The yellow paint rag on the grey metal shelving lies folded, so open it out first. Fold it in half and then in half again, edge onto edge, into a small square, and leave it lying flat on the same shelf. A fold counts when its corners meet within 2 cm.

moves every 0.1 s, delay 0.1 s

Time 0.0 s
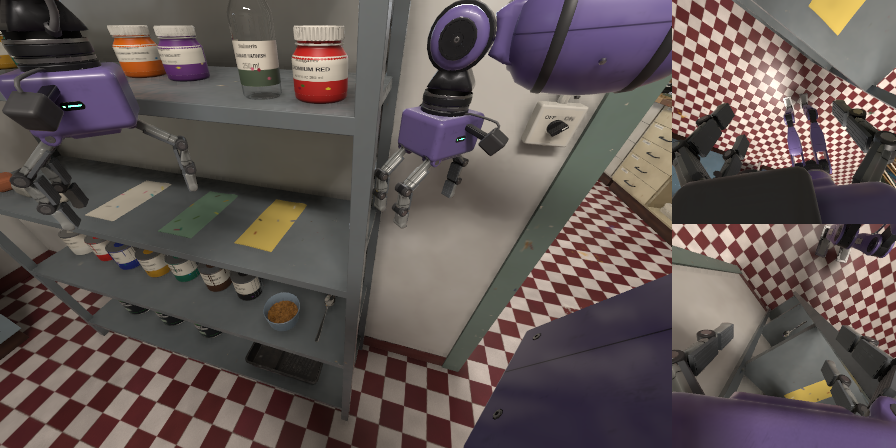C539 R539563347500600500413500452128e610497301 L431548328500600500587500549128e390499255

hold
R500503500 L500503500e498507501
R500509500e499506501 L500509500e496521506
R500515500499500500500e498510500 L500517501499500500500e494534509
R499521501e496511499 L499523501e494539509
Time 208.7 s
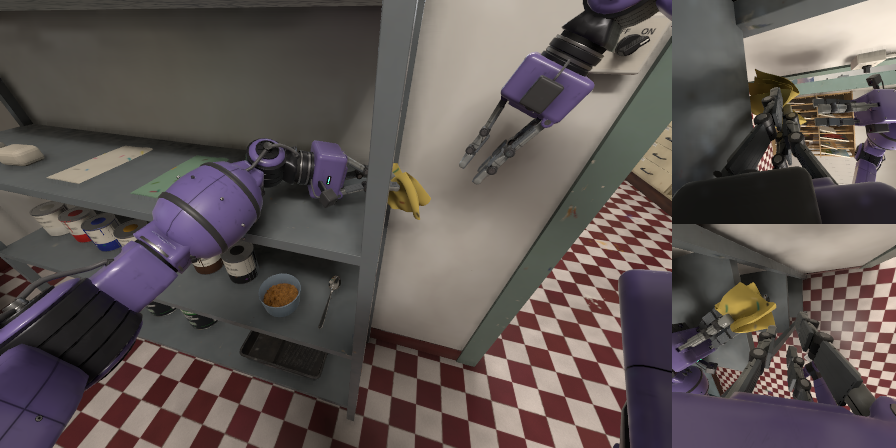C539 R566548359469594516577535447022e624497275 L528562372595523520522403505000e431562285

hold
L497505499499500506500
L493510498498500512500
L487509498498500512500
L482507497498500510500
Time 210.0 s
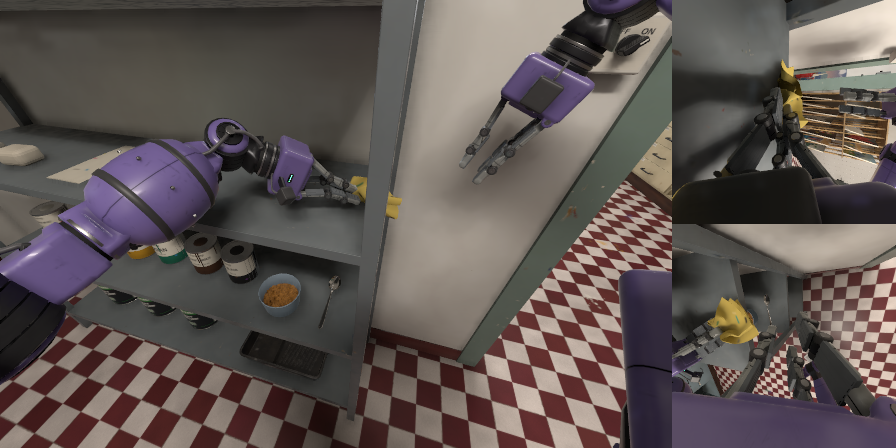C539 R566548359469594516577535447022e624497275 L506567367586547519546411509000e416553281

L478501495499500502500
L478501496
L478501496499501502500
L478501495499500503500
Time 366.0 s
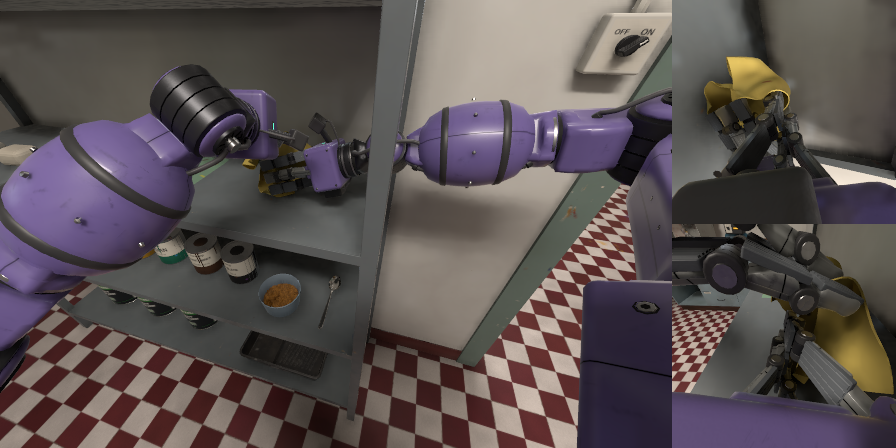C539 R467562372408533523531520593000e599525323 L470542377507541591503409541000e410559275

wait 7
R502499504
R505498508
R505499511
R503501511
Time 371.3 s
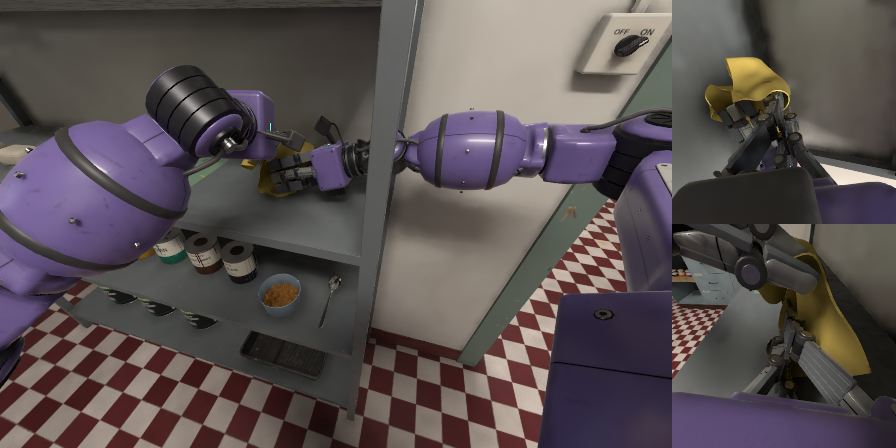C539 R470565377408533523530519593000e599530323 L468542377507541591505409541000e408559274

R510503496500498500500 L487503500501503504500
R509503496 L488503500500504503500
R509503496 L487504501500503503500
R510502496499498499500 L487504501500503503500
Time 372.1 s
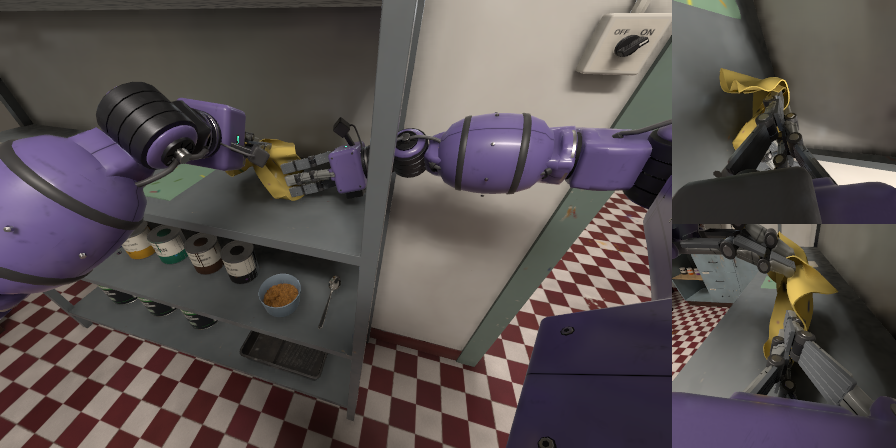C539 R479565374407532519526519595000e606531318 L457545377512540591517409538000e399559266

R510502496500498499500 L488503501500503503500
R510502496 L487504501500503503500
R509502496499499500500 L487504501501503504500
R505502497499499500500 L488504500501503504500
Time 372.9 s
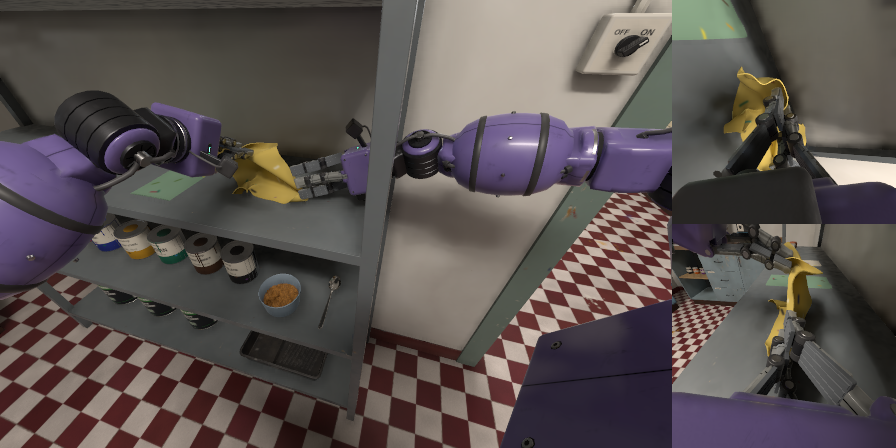C539 R483565372407532517524520595000e609530315 L449548378516541590527411536000e393557260

L500500500
hold
hold
hold
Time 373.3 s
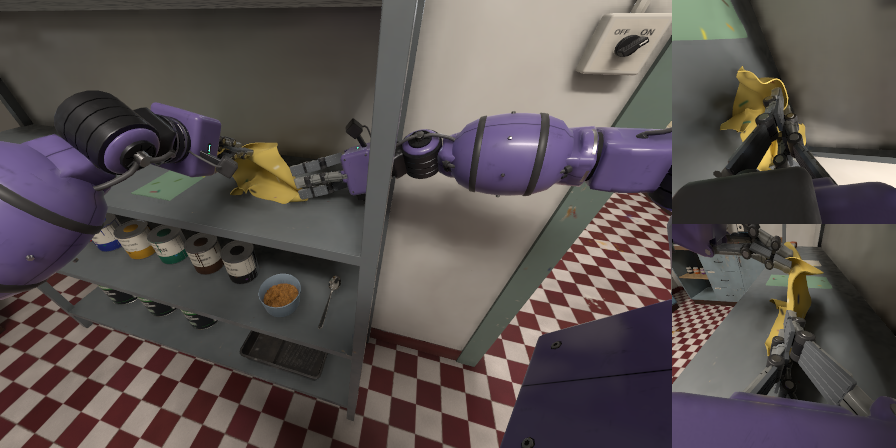C539 R483565372407532517524520595000e609530315 L449548378516541590527411536000e393557260

hold
hold
hold
hold
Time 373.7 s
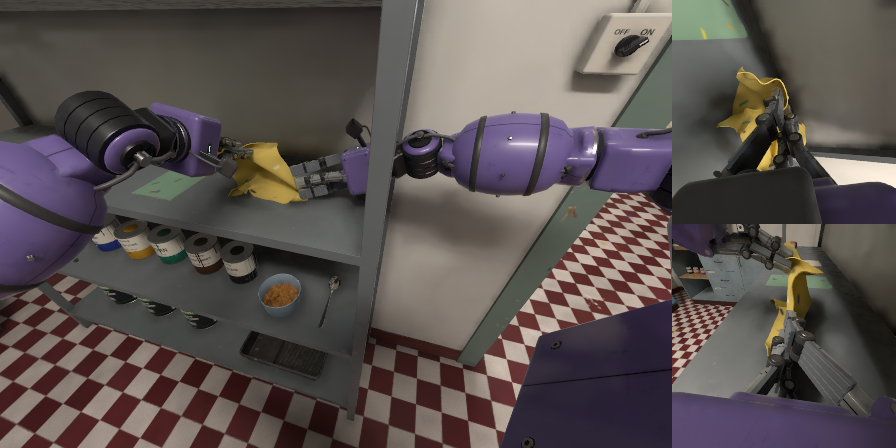C539 R483565372407532517524520595000e609530315 L449548378516541590527411536000e393557260

hold
L505495499502502502500
L511489497504503504500
L514486495505504504500
L516486495505504504500
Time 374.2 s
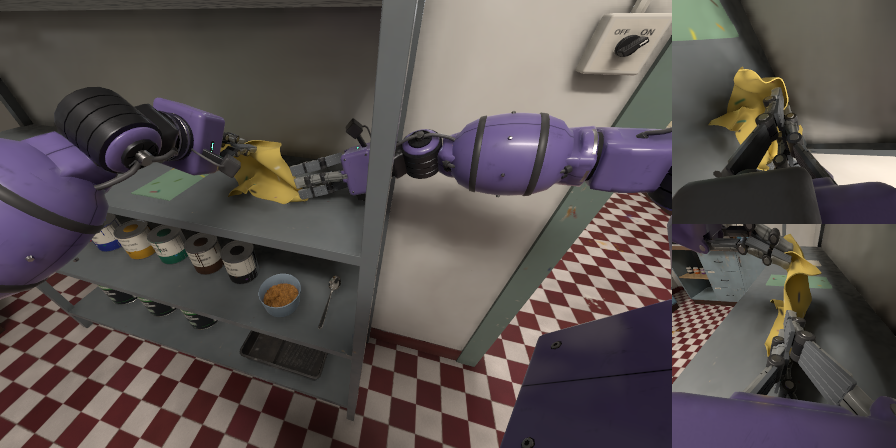C539 R483565372407532517524520595000e609530315 L453544376518537591532410530000e393556261

L516486496506504505500
L517487496506505505500
L518488495506506505500
L519488494507506505500
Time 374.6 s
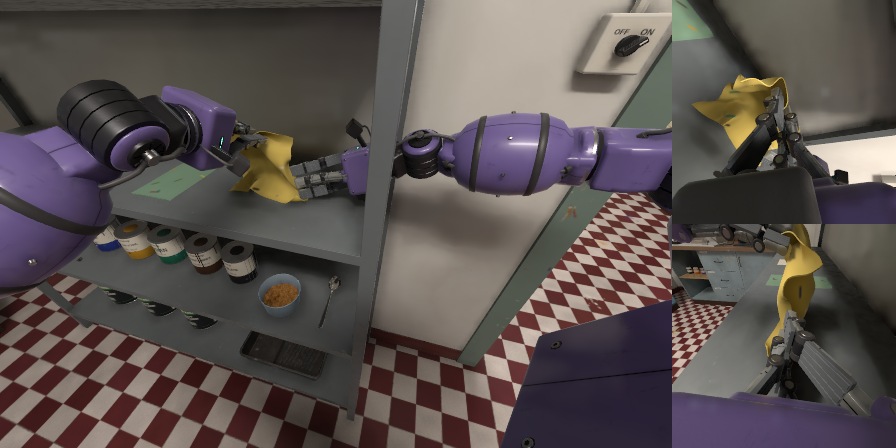C539 R483565372407532517524520595000e609530315 L461537374523530593542411518000e394555262

L518490495507505504500
L515492496506504503500
L508495498503503502500
L502498499
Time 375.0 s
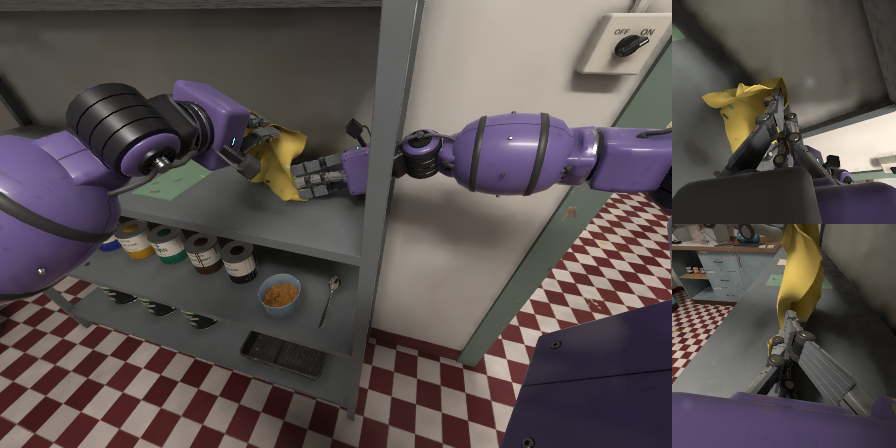C539 R483565372407532517524520595000e609530315 L466534372527524593546412510000e395555262

hold
hold
hold
hold
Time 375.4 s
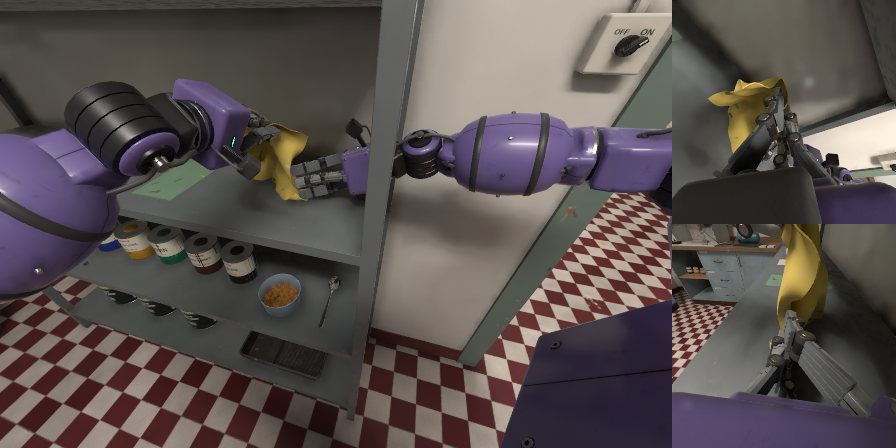C539 R483565372407532517524520595000e609530315 L466534372527524593547412510000e394555262

hold
hold
hold
L501503509
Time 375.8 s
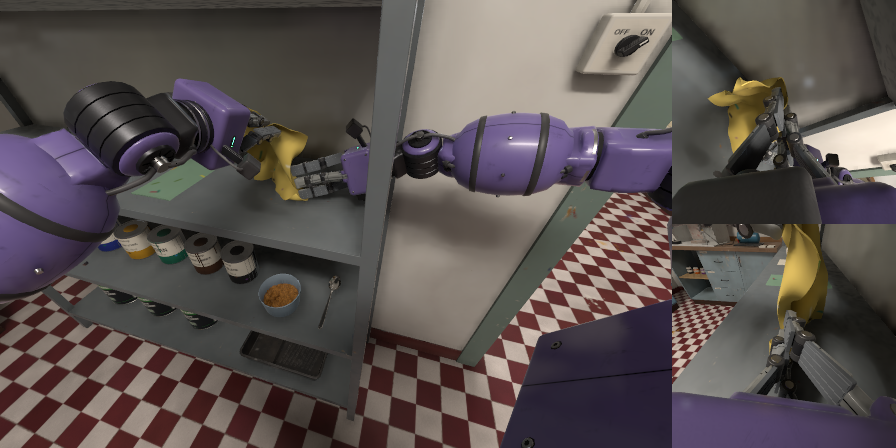C539 R483565372407532517524520595000e609530315 L466534372527524593546412510000e394555262

L501505519499500500500
L501507524498500499500
L501508524497499499500
L501510523496499498500
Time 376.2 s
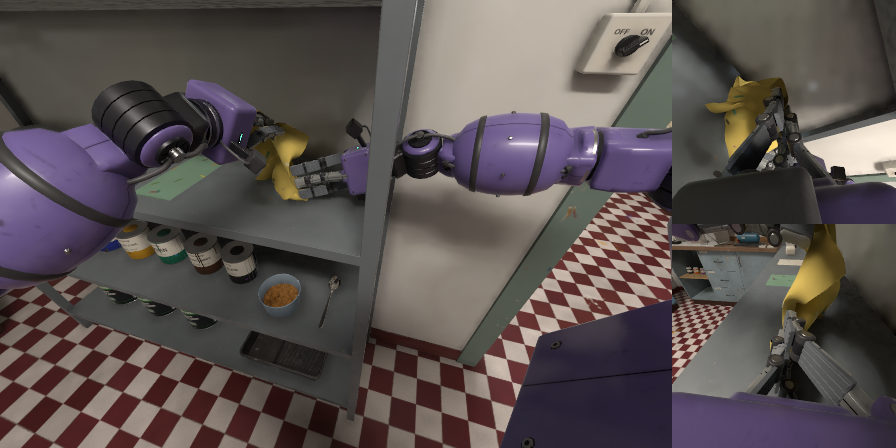C539 R483565372407532517524520595000e609529315 L467537382527527592546412513000e399554267

L501512522496498496500
L500516521495497494500
L501517520495497493500
L501515517495497493500
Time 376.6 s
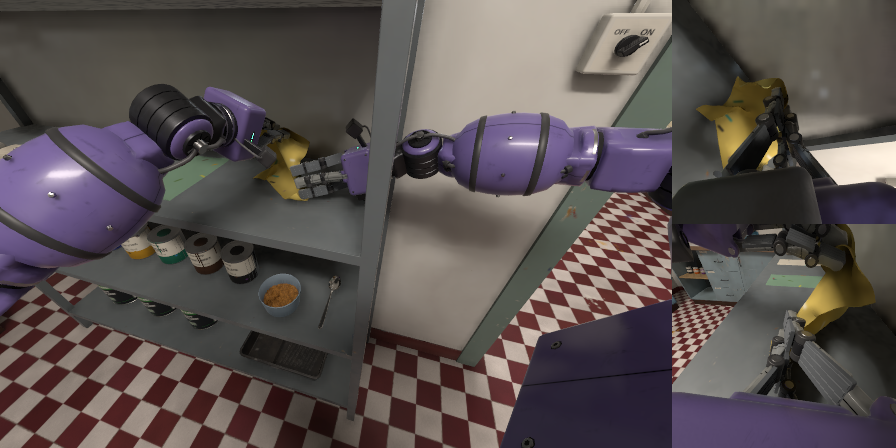C539 R483565372407533517524520595000e609529315 L467543391526532591538410521000e405556272

L500512513496498494500
L500507508498499497500
hold
hold
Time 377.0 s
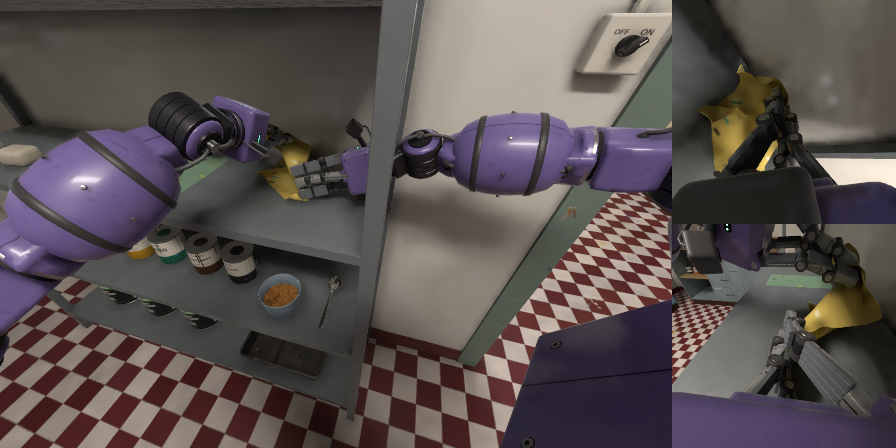C539 R483565372407533517524520595000e609529315 L467547395526534590532409525000e407557274

hold
hold
hold
hold
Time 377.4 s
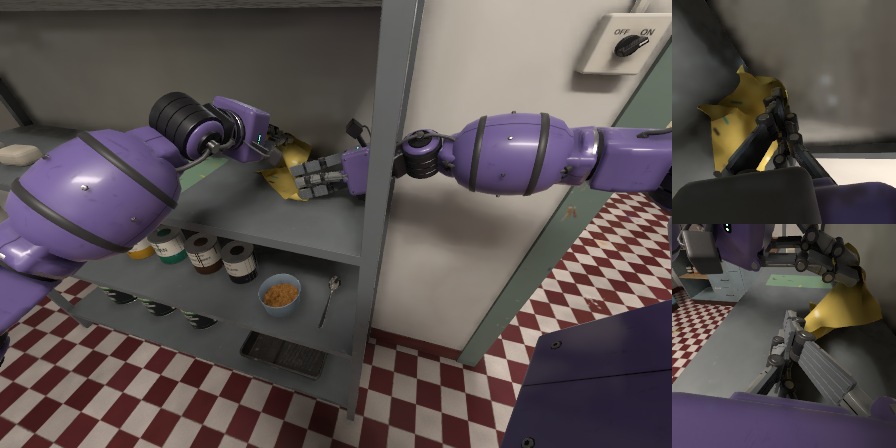C539 R483565372407532517524520595000e609529315 L467547395526534590532409525000e407557274

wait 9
L500506503497497497500
L501513507494495494500
L502516509493495492500
L501517508494494492500
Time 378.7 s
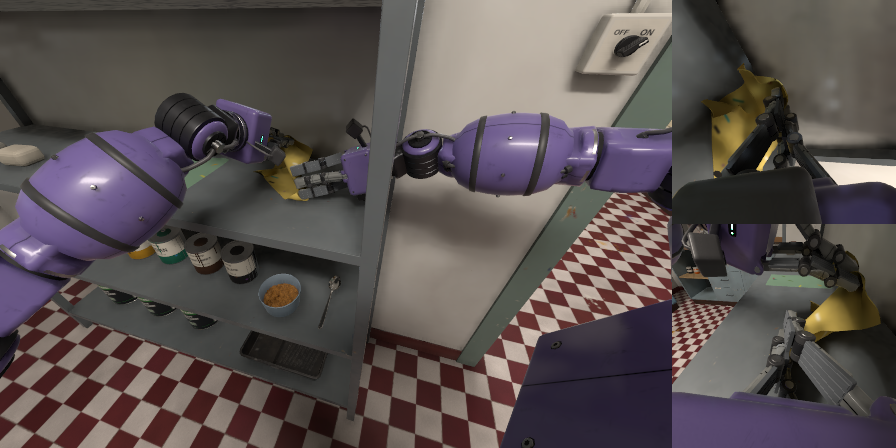C539 R483565372407532517524520595000e609529315 L468550397524538589526409531000e410558276

L501517506495494493500
L501517506495494494500
L501516506496495495500
L501515505497495496500
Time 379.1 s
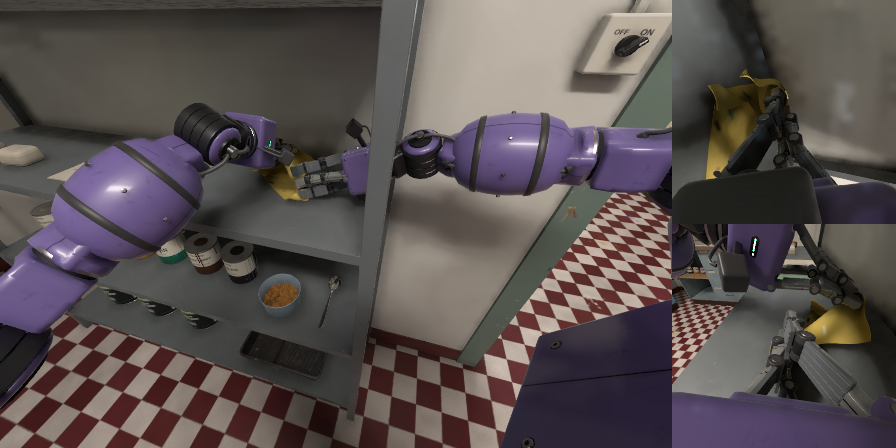C539 R483565372407533517524520595000e609529315 L468558400521542588513410541000e415561278

L500509503498497498500
L500503501
hold
hold
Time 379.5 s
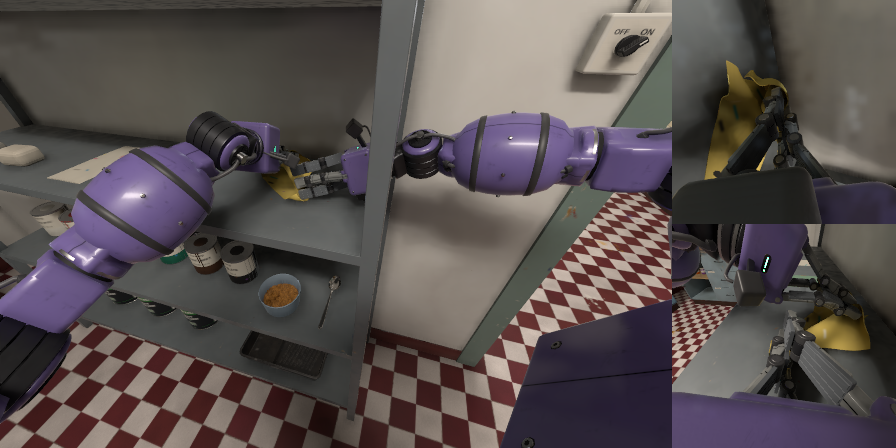C539 R483565372407533517524520595000e609529315 L468561401519544588509410543000e416562278

hold
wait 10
R500500502 L499498502498500500500
R499498503 L499495504496500501500
R495497504 L499494505495500501500
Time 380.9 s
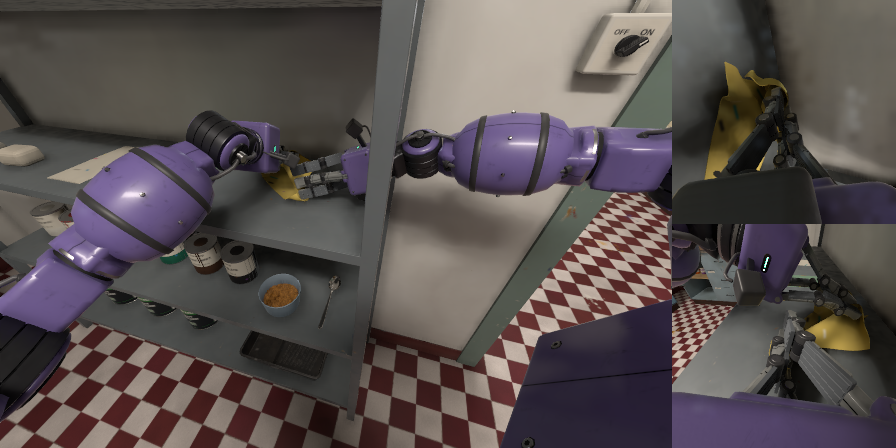C539 R483565372407533516524520595000e609529315 L468560401519546587509411545000e417559279

R491498505 L499495505495500501500
R489499505 L499494505496500501500
R490500504 L499494504496500501500
R493501501500499500500 L500497502
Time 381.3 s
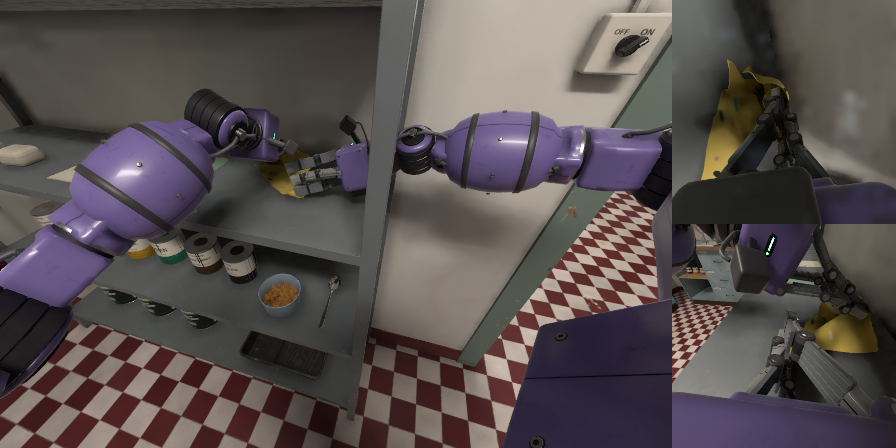C539 R479564374407533516524520595000e606531318 L468557403518553583511415551000e419554282

R496501497500498500500
R499501492500496499500
R501500489499495499500
R503500487498495499500
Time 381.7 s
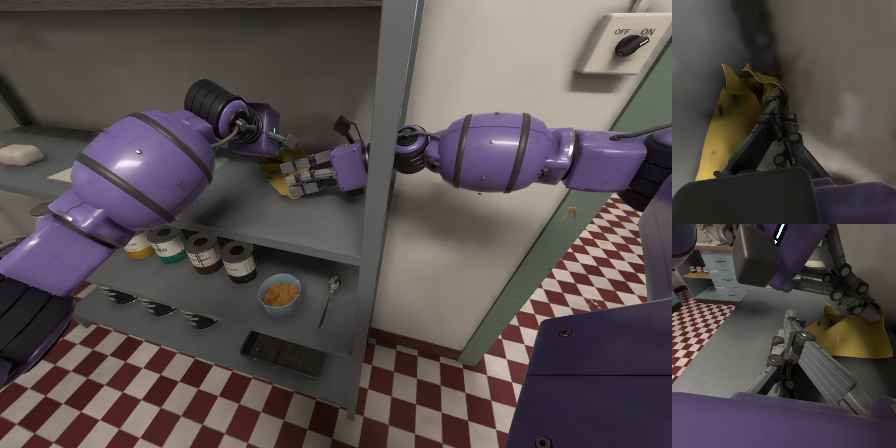C539 R478565372407534512520520596000e605532318 L468557403518553583511415552000e419553282

R504500486498495499500
R503500487499495499500
R503500488499495499500
R503501487498494499500
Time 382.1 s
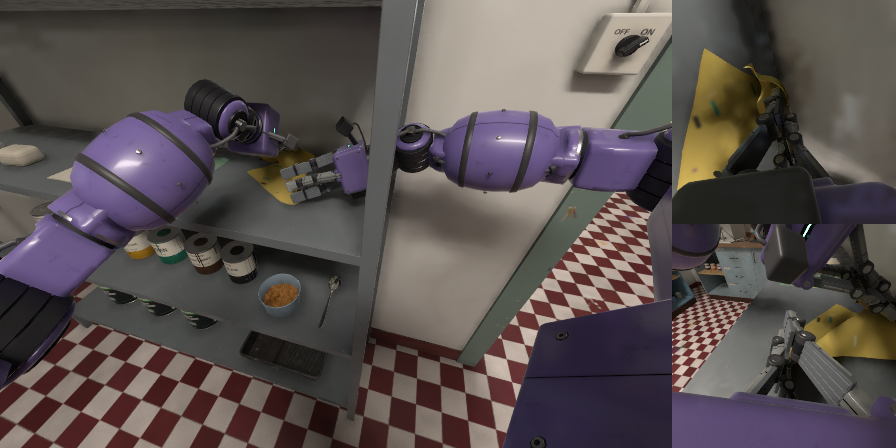C539 R479565366407535504513522597000e607531317 L468557403518553583511415552000e419553283

R503500487498494499500
R503500487499495499500
R504500487499495499500
R503499487498495499500
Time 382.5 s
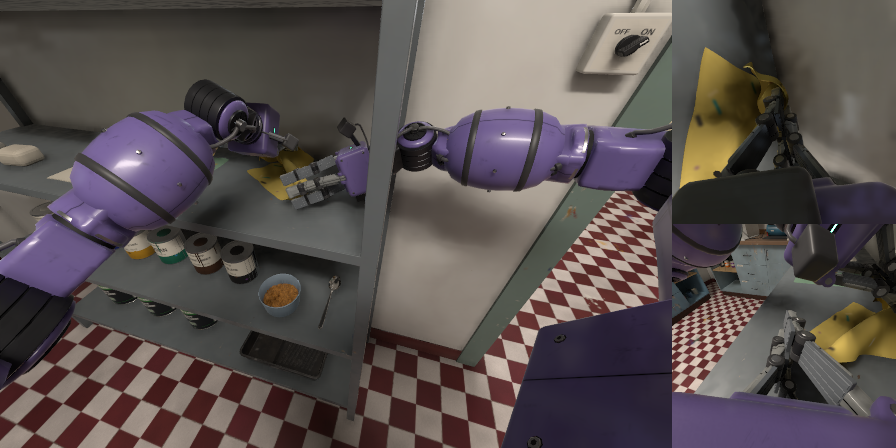C539 R481565360407537496506524597000e607530316 L468557403518553583511415552000e419553282

R503498488497495498500
R503495491496496497500
R502492494495498496500
R501494497496500497500
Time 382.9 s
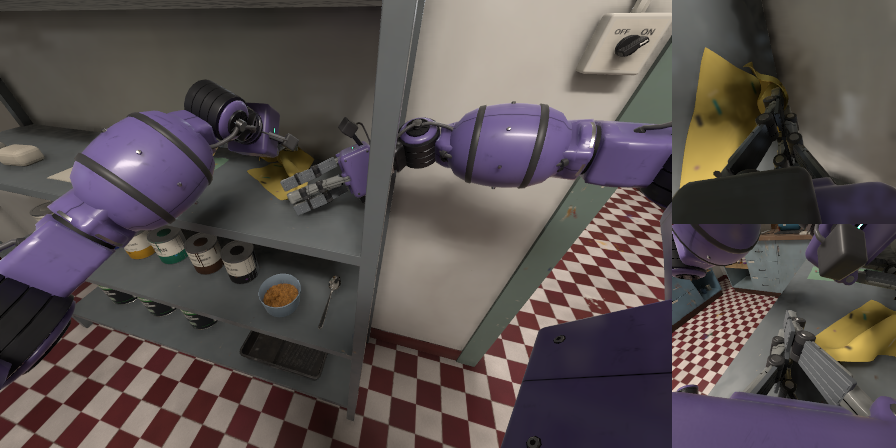C539 R482563356409539489501529596000e607528316 L468557403518553583511415552000e419553282

R500498499498500499500
R500500500 L500500500
hold
hold
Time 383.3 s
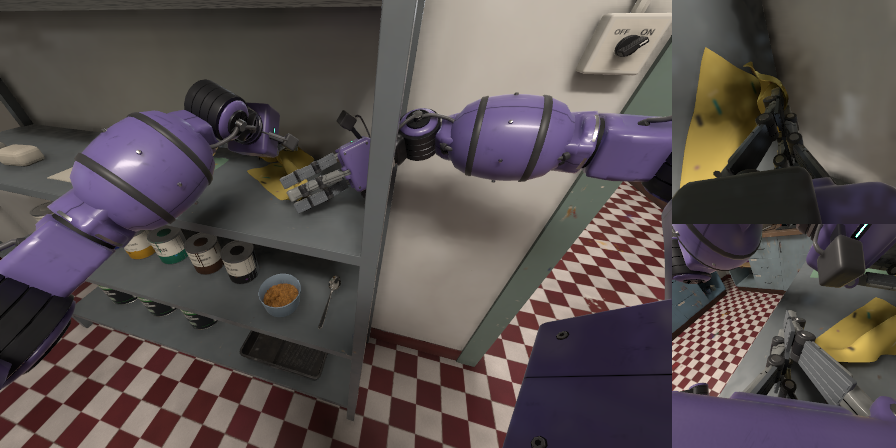C539 R482562355410541487501531595000e607528316 L468557403518553583511415552000e419553282

hold
hold
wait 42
R509496499 L499488496504501499500
R518491497 L499476491508503498500
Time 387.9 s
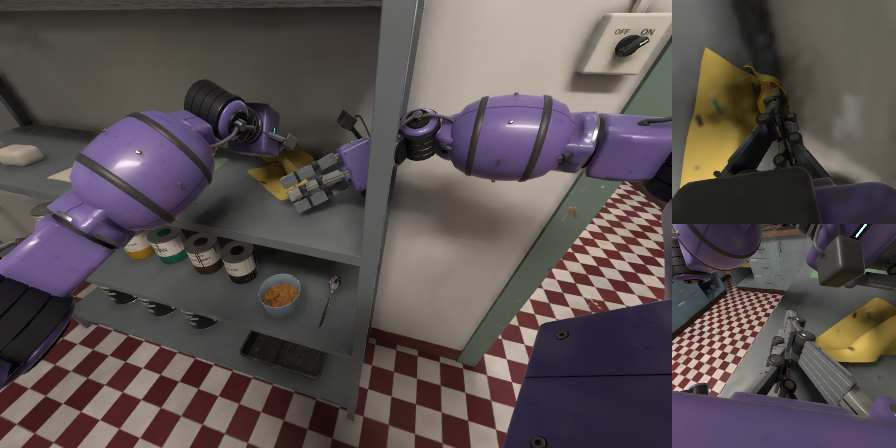C539 R484562355410541487501531595000e608526315 L468555403519551584511414550000e418553281

R522489496 L498467486510504497500
R522491497499501499500 L498463483511504497500
R523494499497503498500 L497465479511504497500
R523496499497503498500 L497469475510505497500
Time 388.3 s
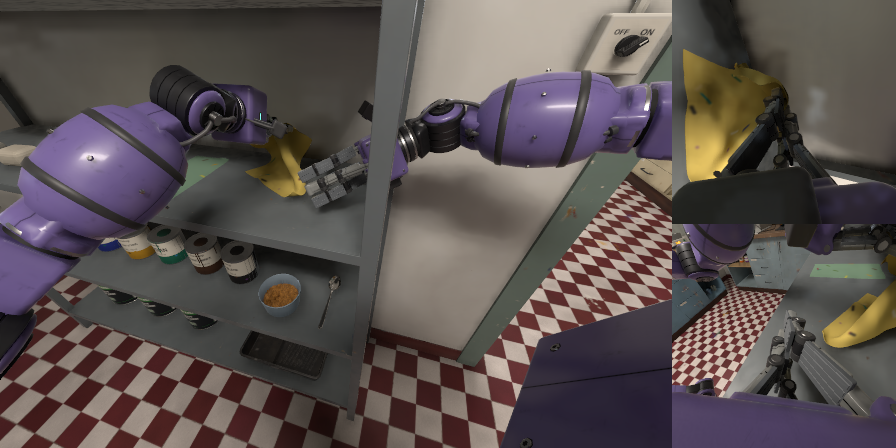C539 R494558354410542489504533594000e611512307 L467540395526536590510407535000e410555276

R521497498497503498500 L495472469509505497500
R518498499497503498500 L494476465507504497500
R511499500 L494479464506504498500e479509478
R504500500499500499500 L494479464506505498500
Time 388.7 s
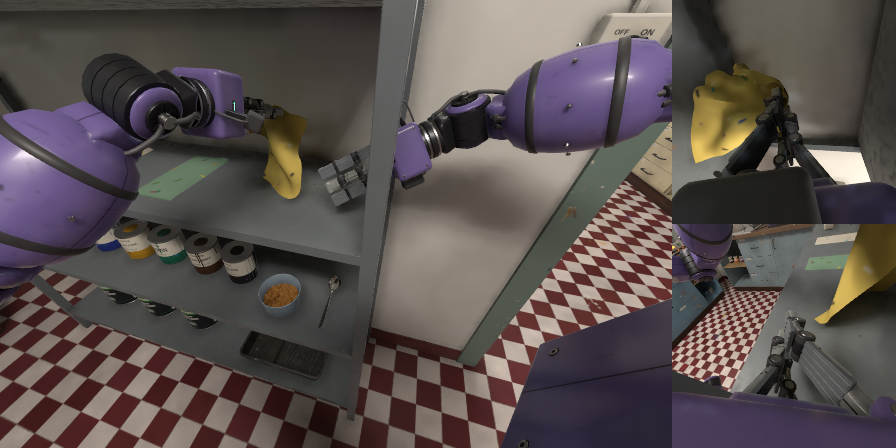C539 R501557354410543491508536593000e611501302 L464529380532524591508403523000e400558267

L493483463504505498500
L492486461502505499500
L492490459498505501500
L491494459496505502500
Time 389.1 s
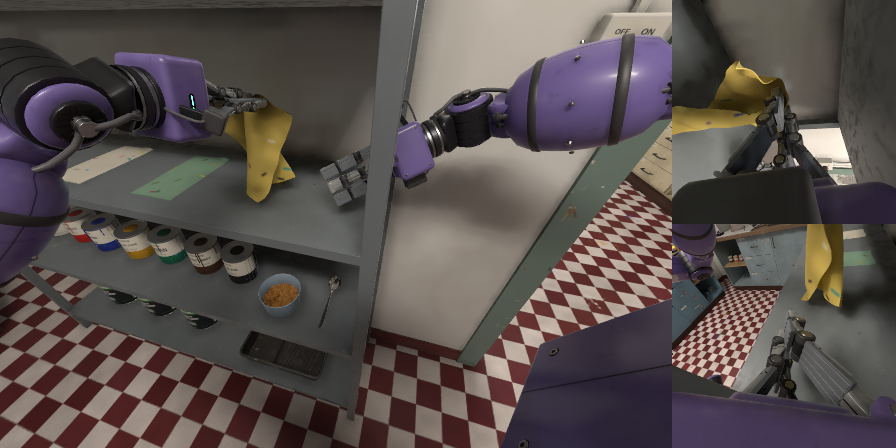C539 R501557354411544491508537593000e611501302 L461522363539521590508402520000e391558256

L490496459495505503500
L490499458493505503500
L489498458492505503500
L489498458492505504500
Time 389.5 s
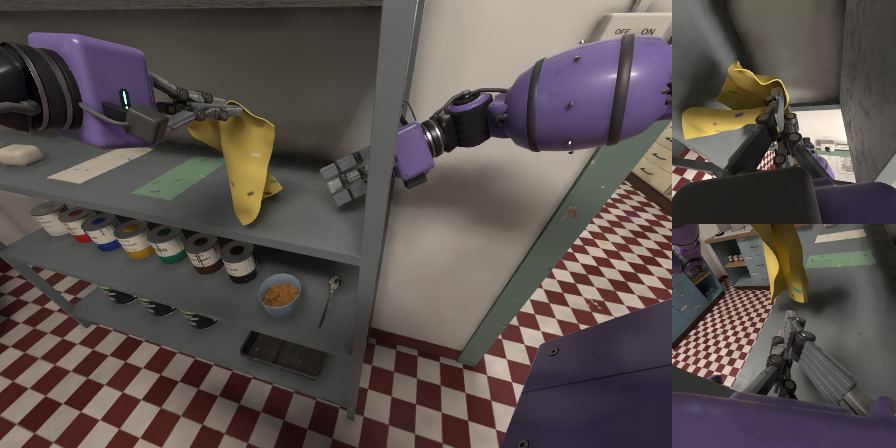C539 R501557354411544491508537593000e611501302 L456521344544530585514405527000e381552244

L489498458491505505500
L489499460490505505500
L491499467491504504500
L493500476493503503500
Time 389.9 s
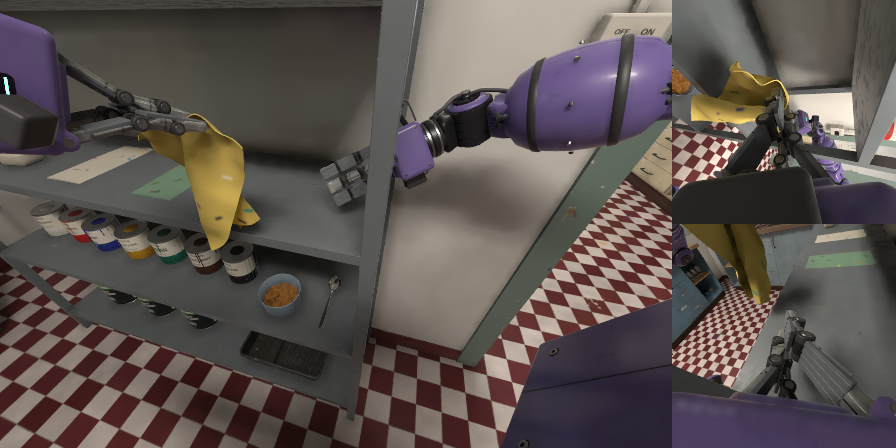C539 R501557354411544491508537593000e611501302 L452520327546544577522410537000e375544233

L496500487496502502500
hold
hold
hold
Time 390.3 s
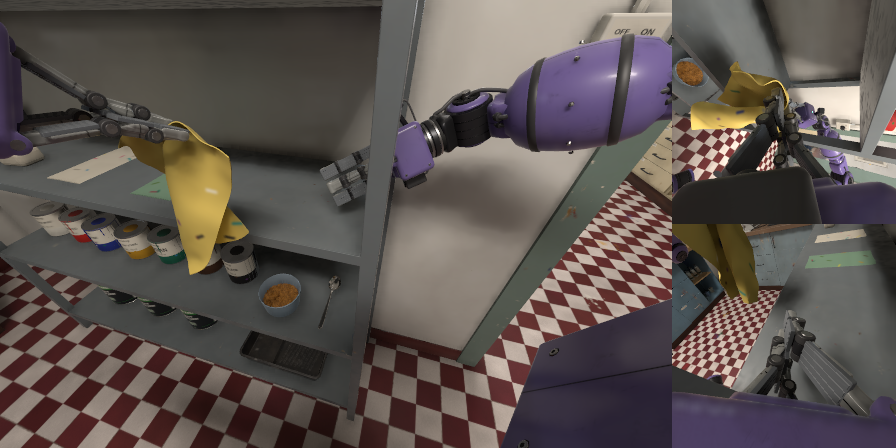C539 R501557354411544491508537593000e611501302 L451520324547547575525412540000e374542230

hold
hold
hold
hold
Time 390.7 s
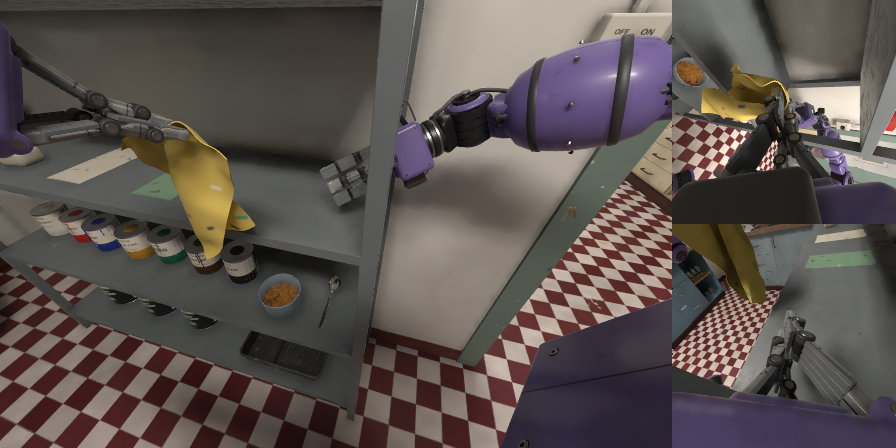C539 R501557354411544491508537593000e611501302 L451520324547547575525412540000e374542231

hold
hold
hold
hold
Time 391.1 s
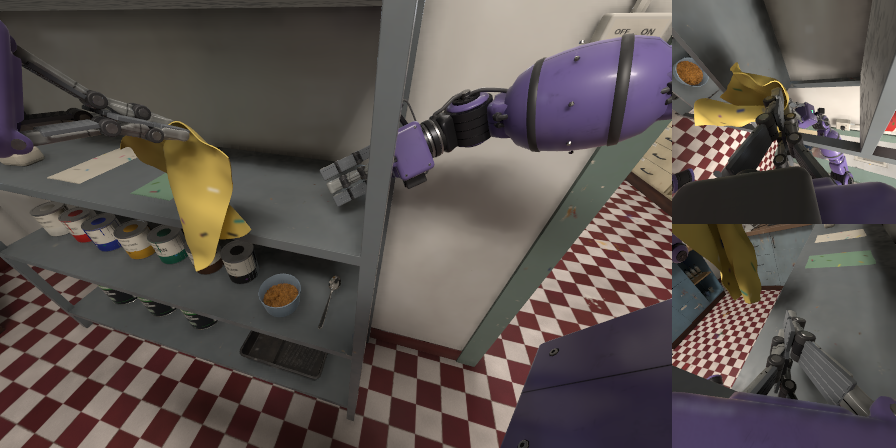C539 R501557354411544491508537593000e611501302 L451520324547547575525412540000e374542231

hold
hold
hold
hold
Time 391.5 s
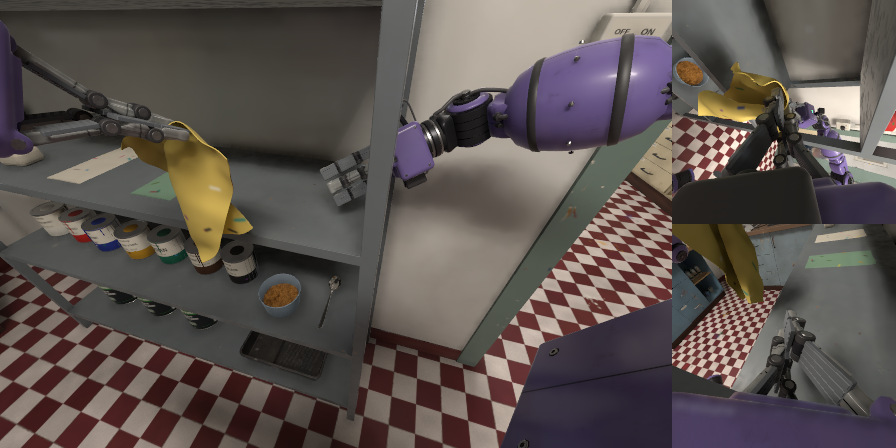C539 R501557354411544491508537593000e611501302 L451520324547547575525412540000e374542231

hold
hold
hold
hold
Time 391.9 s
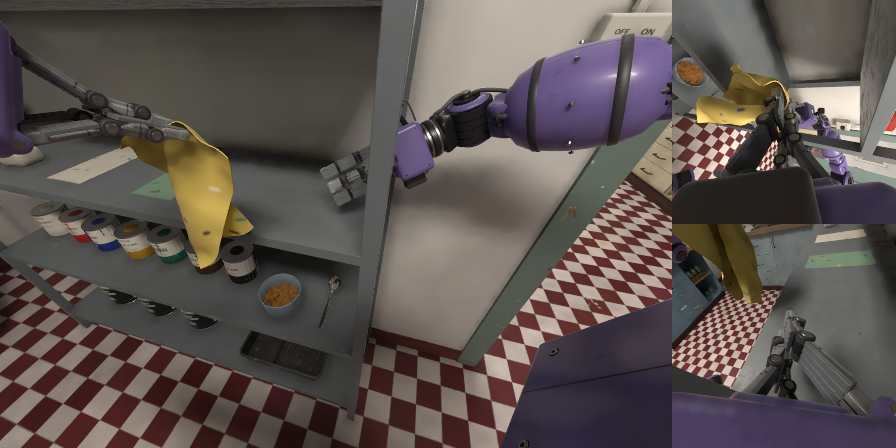C539 R501557354411544491508537593000e611501302 L451520324547547575525412540000e374542231

hold
hold
hold
hold
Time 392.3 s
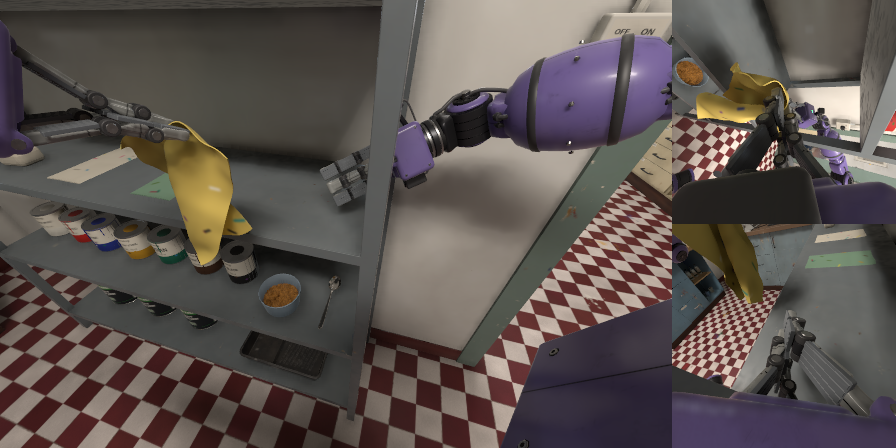C539 R501557354411544491508537593000e611501302 L451520324547547575525412540000e374542231

hold
hold
hold
hold
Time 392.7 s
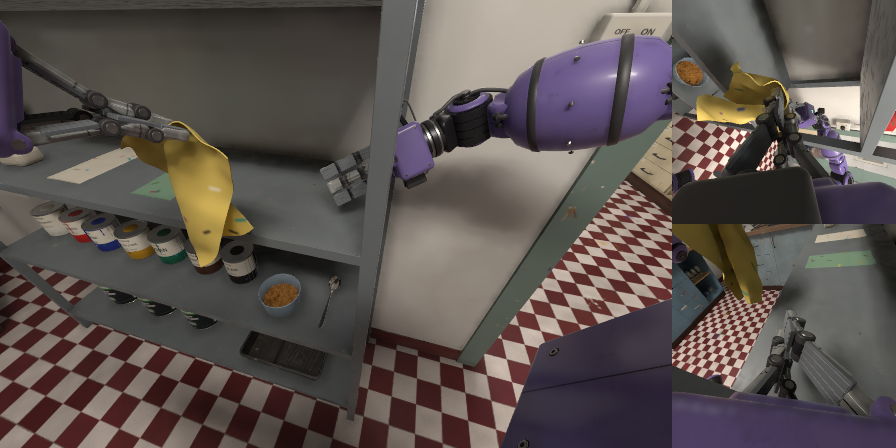C539 R501557354411544491508537593000e611501302 L451520324547547575525412540000e374542231

hold
hold
hold
hold
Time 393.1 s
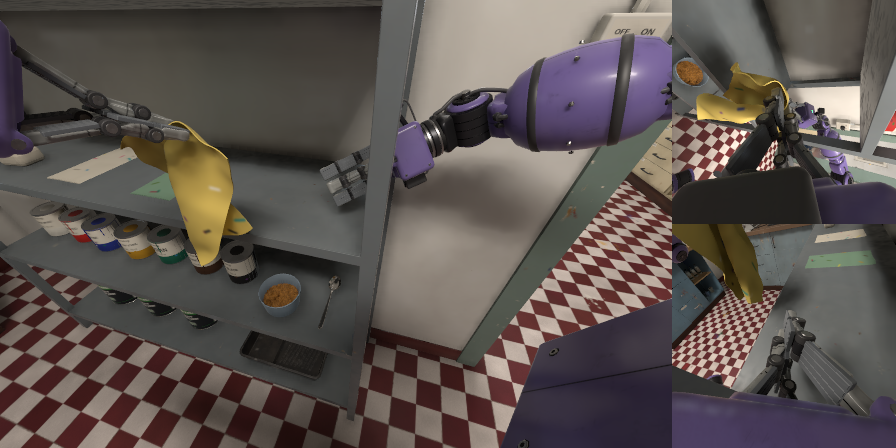C539 R501557354411544491508537593000e611501302 L451520324547547575525412540000e374542231

hold
hold
hold
hold
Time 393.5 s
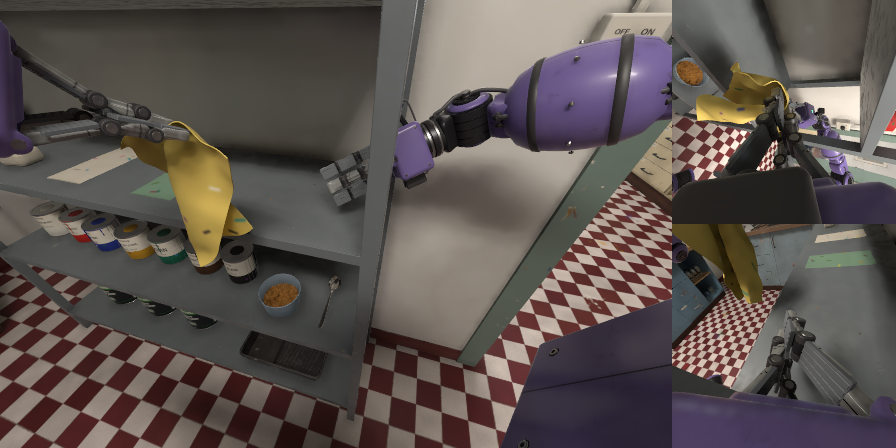C539 R501557354411544491508537593000e611501302 L451520324547547575525412540000e374542231

hold
hold
hold
hold
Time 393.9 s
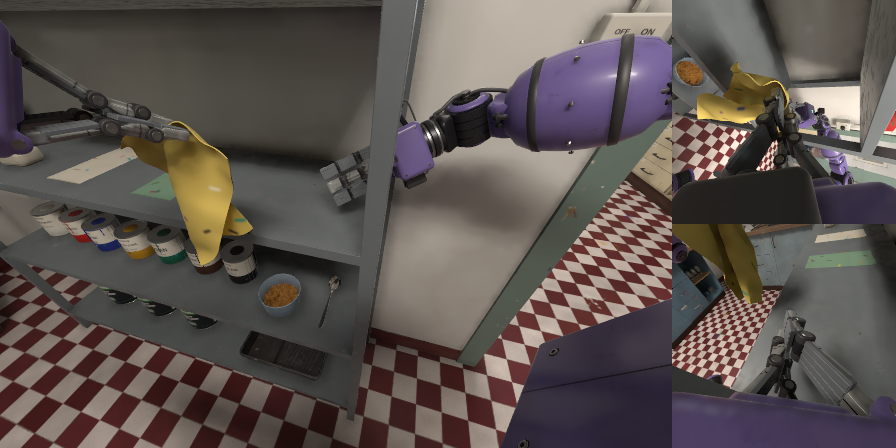C539 R501557354411544491508537593000e611501302 L451520324547547575525412540000e374542231

hold
hold
hold
hold
hold
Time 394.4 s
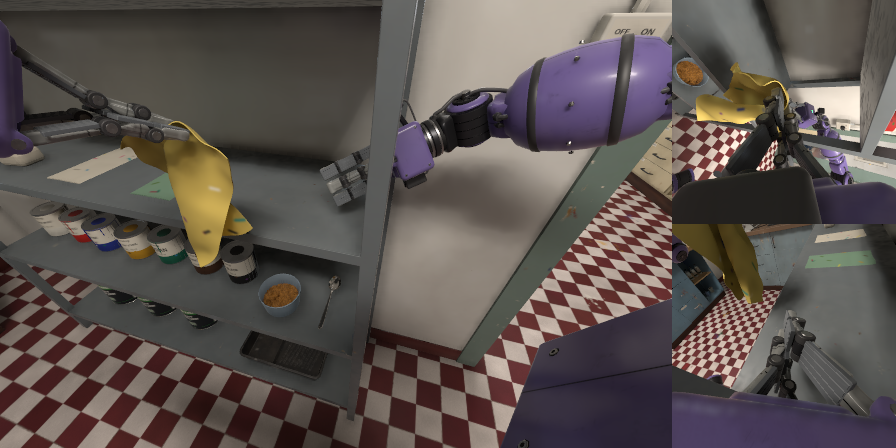C539 R501557354411544491508537593000e611501302 L451520324547547575525412540000e374542231

hold
hold
hold
L498511499
L495523498499500501500
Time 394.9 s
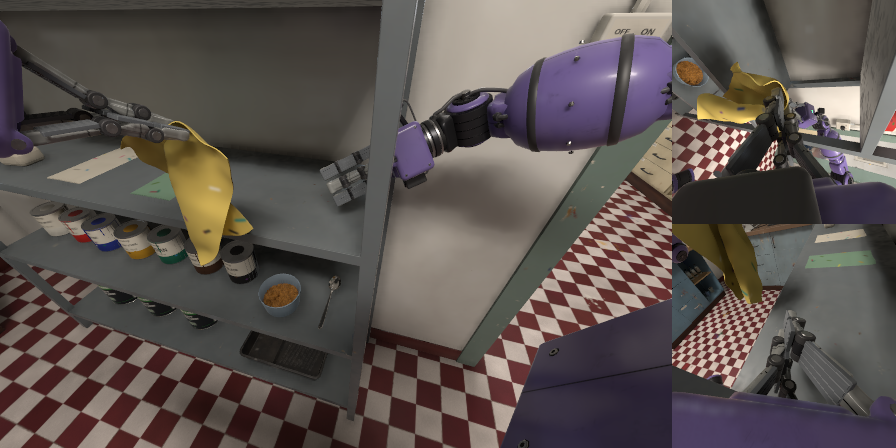C539 R501557354411544491508537593000e611501302 L451520324547547575525412540000e374543230

L493531498498500501500
L493535499
L494537500
L495537502500499500500
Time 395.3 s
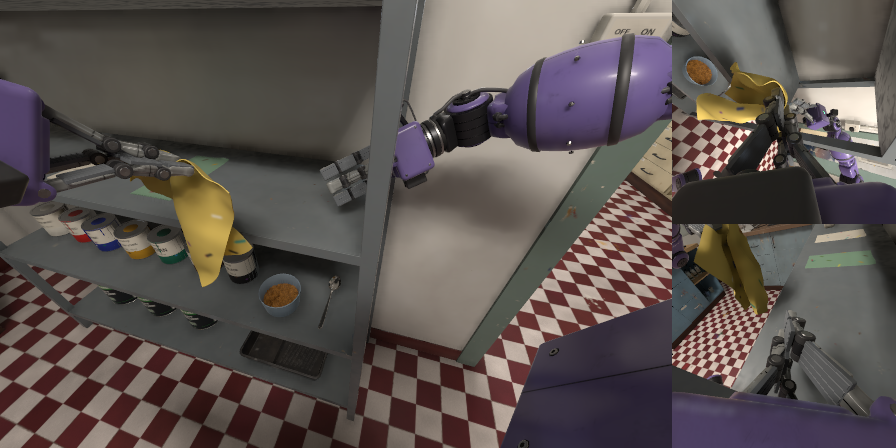C539 R501557354411544491508537593000e611501302 L448535323546549574525413542000e373551222

L497536504501498500500
L499535506502498500500
L501529510502498499500
L504522513502498498500
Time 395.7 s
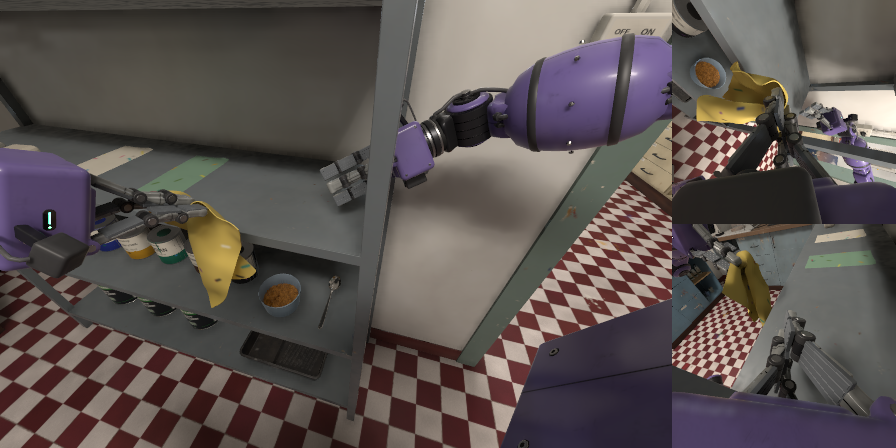C539 R501557354411544491508537593000e611501302 L447550326545547576524412541000e375560219

L505515517502498498500
L507512519503498499500
L508509521503498499500
L509507521502498499500
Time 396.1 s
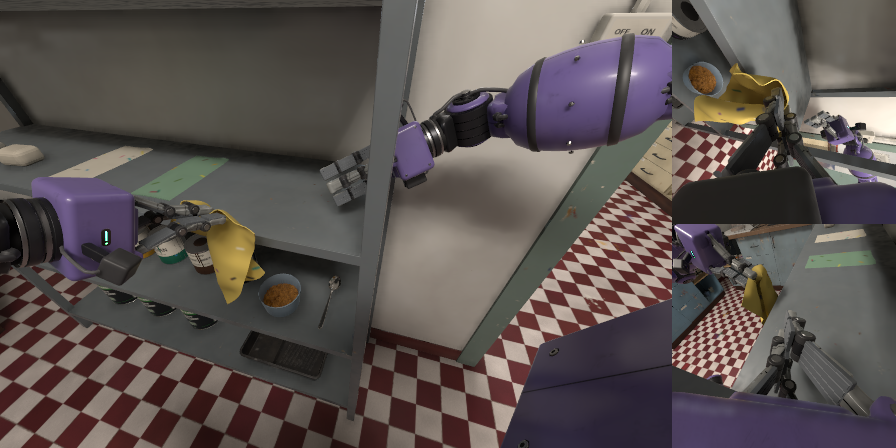C539 R501557354411544491508537593000e611501302 L450557333544543579521410538000e378568224

L509505522501497499500
L510503522500497500500
L510502522500497500500
L511500522500497500500
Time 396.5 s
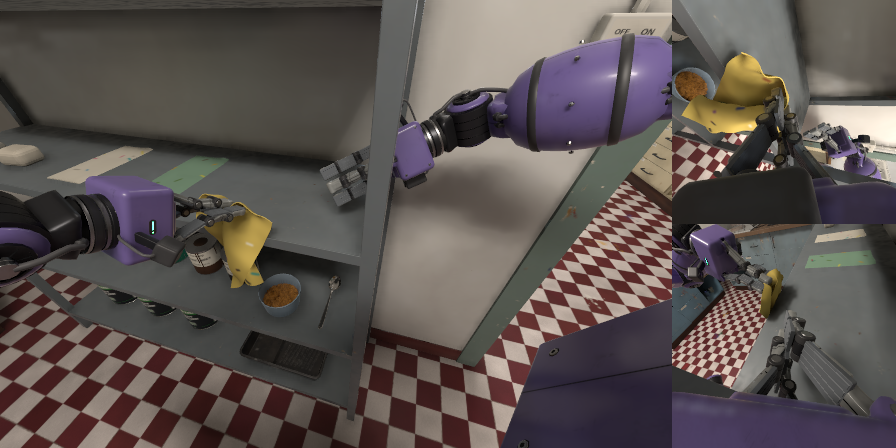C539 R501557354411544491508537593000e611501302 L454559343541542581519409537000e383571235

L511500522499497500500
L511500522499497501500
L511500523500497501500
L511500523500497500500
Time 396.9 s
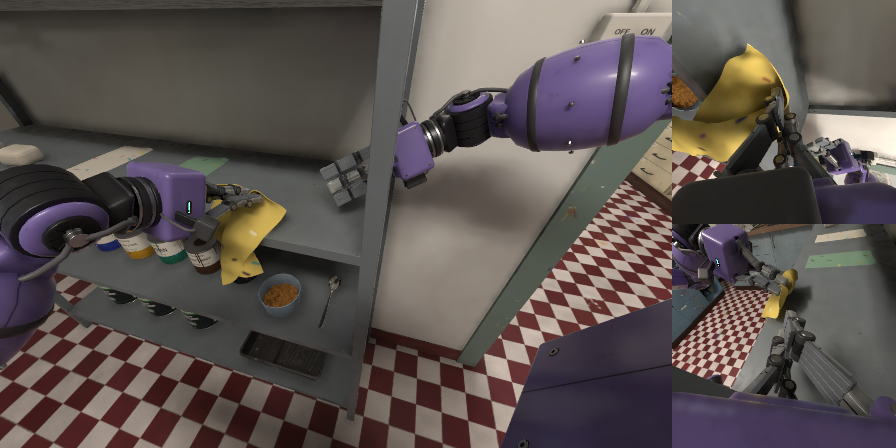C539 R501557354411544491508537593000e611501302 L459559353537543582518410539000e389572246

L511500522499497500500
L510501521
L509500520500498500500
L508500518500497500500
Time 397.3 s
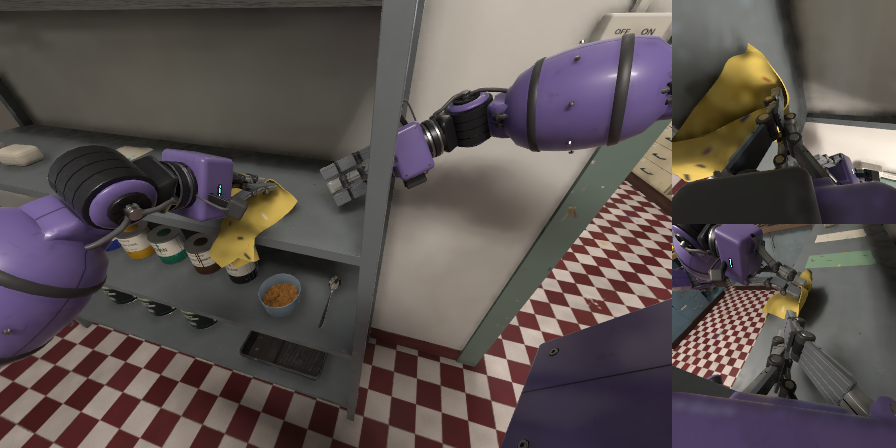C539 R501557354411544491508537593000e611501302 L463559363534544583516410541000e395571255

L506500510
L502499503
hold
hold
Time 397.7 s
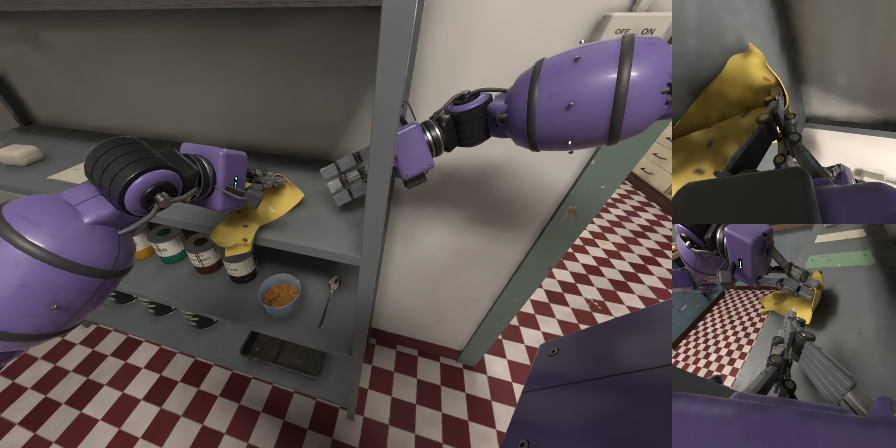C539 R501557354411544491508537593000e611501302 L465559367533544584515410541000e398571258

hold
hold
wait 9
L502490506502498499500
L505479511505496499500
